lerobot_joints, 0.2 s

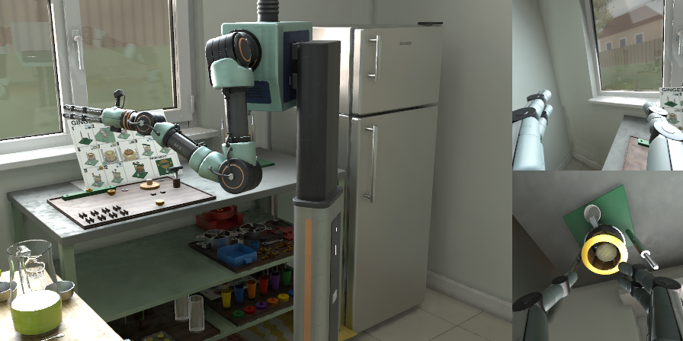R joints 8 68 85 53 -91 -46, 447 -649 235, 7 -26 -96, 76 64 -11, 58, tips 0 -38 145, 12 37 147, -12 37 147. L joints -14 8 132 -4 -23 91, 548 250 373, 100 -2 9, -1 -98 -18, 126, tips 0 75 145, 12 -74 147, -12 -74 147. Torso joints 852. Base. Camera -609 1650 650, 38 -89 -26, -92 -39 -1
{"right_j1.pos": 8.3, "right_j2.pos": 68.1, "right_j3.pos": 85.1, "right_j4.pos": 52.9, "right_j5.pos": -90.9, "right_j6.pos": -46.3, "right_grip.pos": 46, "right_thumb_x.pos": 0.0, "right_thumb_y.pos": -38.2, "right_thumb_z.pos": 145.5, "right_index_x.pos": 11.5, "right_index_y.pos": 37.2, "right_index_z.pos": 146.7, "right_middle_x.pos": -11.5, "right_middle_y.pos": 36.9, "right_middle_z.pos": 146.6, "left_j1.pos": -14.4, "left_j2.pos": 8.2, "left_j3.pos": 131.9, "left_j4.pos": -3.5, "left_j5.pos": -22.6, "left_j6.pos": 91.0, "left_grip.pos": 100, "left_thumb_x.pos": 0.0, "left_thumb_y.pos": 75.1, "left_thumb_z.pos": 145.4, "left_index_x.pos": 11.5, "left_index_y.pos": -74.1, "left_index_z.pos": 146.5, "left_middle_x.pos": -11.5, "left_middle_y.pos": -74.1, "left_middle_z.pos": 146.5, "t1.pos": 852.2, "forward.pos": 0.0, "left.pos": 0.0, "turn_left.pos": 0.0}

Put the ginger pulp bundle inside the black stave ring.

{"right_j1.pos": 4.6, "right_j2.pos": 69.3, "right_j3.pos": 88.8, "right_j4.pos": 51.3, "right_j5.pos": -88.0, "right_j6.pos": -66.8, "right_grip.pos": 47, "right_thumb_x.pos": 0.0, "right_thumb_y.pos": -37.7, "right_thumb_z.pos": 145.5, "right_index_x.pos": 11.5, "right_index_y.pos": 37.6, "right_index_z.pos": 146.7, "right_middle_x.pos": -11.5, "right_middle_y.pos": 37.3, "right_middle_z.pos": 146.7, "left_j1.pos": -14.4, "left_j2.pos": 8.2, "left_j3.pos": 131.9, "left_j4.pos": -3.5, "left_j5.pos": -22.6, "left_j6.pos": 90.9, "left_grip.pos": 100, "left_thumb_x.pos": 0.0, "left_thumb_y.pos": 75.2, "left_thumb_z.pos": 145.4, "left_index_x.pos": 11.5, "left_index_y.pos": -74.1, "left_index_z.pos": 146.5, "left_middle_x.pos": -11.5, "left_middle_y.pos": -74.1, "left_middle_z.pos": 146.5, "t1.pos": 852.1, "forward.pos": 0.0, "left.pos": 0.0, "turn_left.pos": 0.0}
